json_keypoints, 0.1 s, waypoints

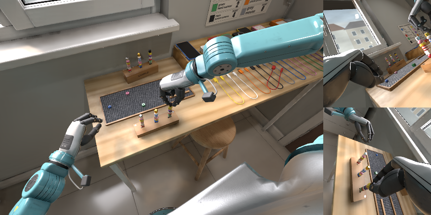R 439 -225 110, 0 -1 -100, 74 67 0, 1, tips 16 35 124, 16 58 125, 7 45 65. L 519 21 55, 50 -64 -59, -54 30 -79, 2, tips 15 -38 124, 21 -55 125, 4 -56 125. Base. Camera 165 -36 525, 52 -29 -80, -49 -87 0
{"right": {"points": [438.3, -224.4, 230.3, 431.1, -232.1, 110.3, 446.6, -217.9, 110.3], "thumb": [15.7, 35.2, 124.0], "index": [16.0, 57.8, 125.2], "middle": [6.6, 44.5, 64.9]}, "left": {"points": [459.8, 98.2, 125.5, 513.2, 24.8, 46.3, 525.3, 18.1, 63.9], "thumb": [14.8, -38.1, 124.2], "index": [21.0, -55.3, 125.3], "middle": [4.2, -55.6, 125.4]}, "base": [0.0, 0.0, 0.000]}

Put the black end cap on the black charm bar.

{"right": {"points": [438.0, -224.8, 228.3, 431.5, -231.8, 108.3, 446.2, -218.2, 108.4], "thumb": [16.3, 40.1, 122.4], "index": [17.0, 52.9, 123.8], "middle": [6.5, 44.6, 64.8]}, "left": {"points": [460.4, 97.7, 125.9, 513.9, 24.2, 46.6, 525.9, 17.5, 64.2], "thumb": [14.6, -38.5, 124.3], "index": [21.0, -55.5, 125.4], "middle": [4.3, -55.9, 124.9]}, "base": [0.0, 0.6, 0.000]}
